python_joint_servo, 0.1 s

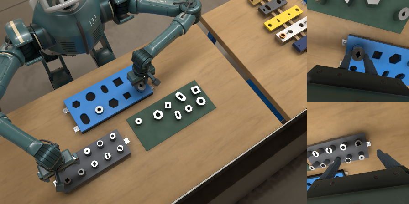R joints 106 43 -96 69 -81 99 -154, 556 -309 131, 0 0 -100, 1 -100 0, 110. L joints 105 42 -98 120 -79 87 -102, 372 136 67, 0 0 -100, 2 -100 0, 36. Torso joints 252. Base. Camera 882 -210 1253, -31 27 -91, 53 84 6
right.servo_j([1.850, 0.744, -1.681, 1.208, -1.405, 1.721, -2.685])
right.gripper.move(0.110)
left.servo_j([1.835, 0.736, -1.702, 2.097, -1.379, 1.518, -1.779])
left.gripper.move(0.036)
torso.move(0.252)
base.move(0.000, 0.000, 0.000)

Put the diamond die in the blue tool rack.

left.servo_j([1.830, 0.733, -1.705, 2.097, -1.383, 1.515, -1.776])
left.gripper.move(0.000)
